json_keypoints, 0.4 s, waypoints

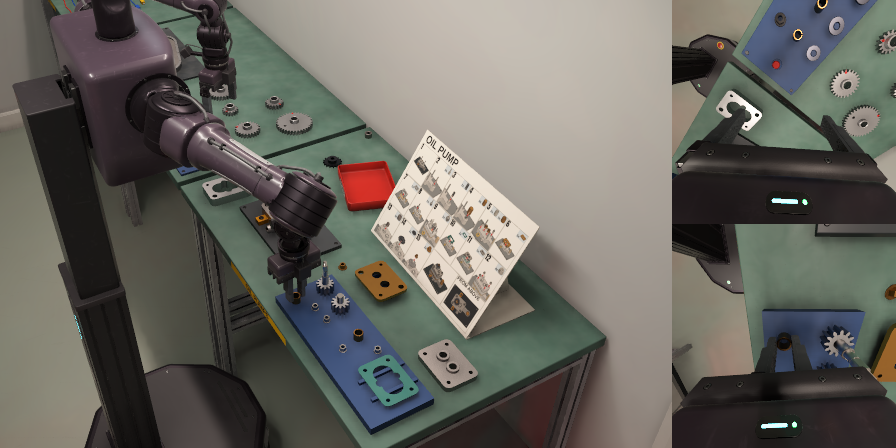R 279 -268 29, -1 0 -100, 99 10 -1, 21. L 370 353 171, 0 0 -100, 81 58 0, 110. Base. Camera -247 -1406 1256, 37 68 -63, 87 -49 0
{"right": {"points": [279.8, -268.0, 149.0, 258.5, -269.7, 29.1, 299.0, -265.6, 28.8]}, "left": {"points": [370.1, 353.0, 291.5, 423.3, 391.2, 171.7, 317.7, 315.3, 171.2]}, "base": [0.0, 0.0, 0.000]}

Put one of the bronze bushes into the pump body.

{"right": {"points": [295.4, -226.6, 183.6, 284.6, -227.2, 63.6, 304.5, -225.2, 63.5]}, "left": {"points": [369.9, 352.7, 291.7, 423.1, 391.0, 172.0, 317.6, 315.1, 171.4]}, "base": [-0.2, 0.0, 0.000]}
